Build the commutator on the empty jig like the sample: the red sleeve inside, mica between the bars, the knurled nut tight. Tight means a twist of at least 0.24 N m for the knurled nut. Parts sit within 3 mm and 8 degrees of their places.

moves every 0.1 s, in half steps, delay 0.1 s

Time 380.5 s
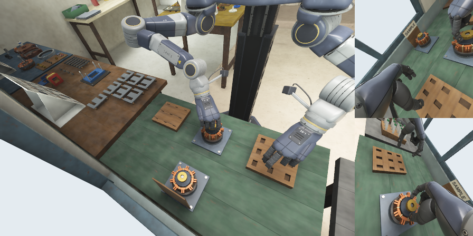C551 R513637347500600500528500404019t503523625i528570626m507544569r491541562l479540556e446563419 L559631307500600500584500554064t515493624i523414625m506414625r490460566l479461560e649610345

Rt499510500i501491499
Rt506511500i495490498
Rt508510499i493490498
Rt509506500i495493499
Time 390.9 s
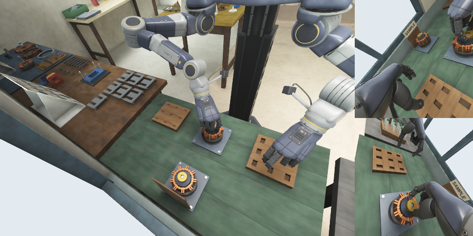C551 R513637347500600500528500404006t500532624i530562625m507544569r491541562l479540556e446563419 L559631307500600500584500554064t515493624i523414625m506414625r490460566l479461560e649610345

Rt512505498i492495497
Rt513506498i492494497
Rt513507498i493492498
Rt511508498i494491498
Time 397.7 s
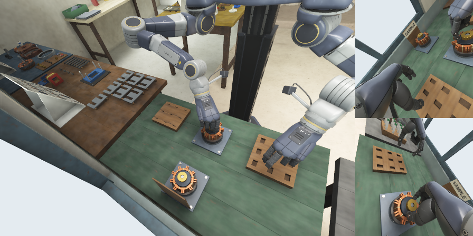C551 R513638347500600500528500404021t516522624i514572625m507544569r491541562l479540556e446563419 L559631307500600500584500554064t515493624i523414625m506414625r490460566l479461560e649610345

Rt482507500i517493500
Rt484510500i515491500
Rt493510499i507491499
Rt502510500i498491499
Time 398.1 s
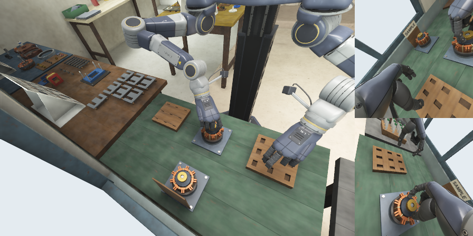C551 R513638347500600500528500404012t496528625i534565626m507544569r491541562l479540556e446563419 L559631307500600500584500554064t515493624i523414625m506414625r490460566l479461560e649610345

Rt508511500i493490498
Rt509506500
Ri495494498
Rt510504500i495495498
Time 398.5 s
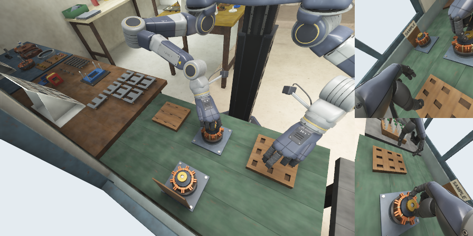C551 R513638347500600500528500404004t499534624i531561625m507544569r491541562l479540556e446563419 L559631307500600500584500554064t515493624i523414625m506414625r490460566l479461560e649610345

Rt510504499i493495498
Rt512504499i493495498
Rt512505498i492495497
Rt512507498i492494497
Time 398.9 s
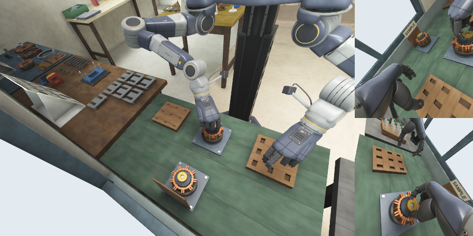C551 R513638347500600500528500404010t504529625i525565626m507544569r491541562l479540556e446563419 L559631307500600500584500554064t515493624i523414625m506414625r490460566l479461560e649610345

Rt512508497i493493497
Rt510509497i495492498
Rt506499499i497501500
Rt504497500i498503500
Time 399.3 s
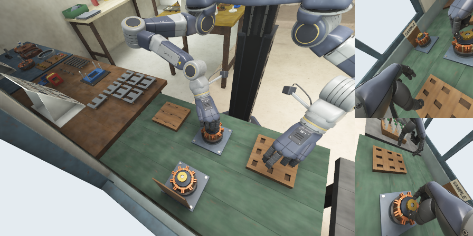C551 R513638347500600500528500404015t514526624i516568625m507544569r491541562l479540556e446563419 L559631307500600500584500554064t515493624i523414625m506414625r490460566l479461560e649610345

Rt502495500i498505500
Rt498496500i502504500
Rt490499500i509501500
Rt483505500i516496500
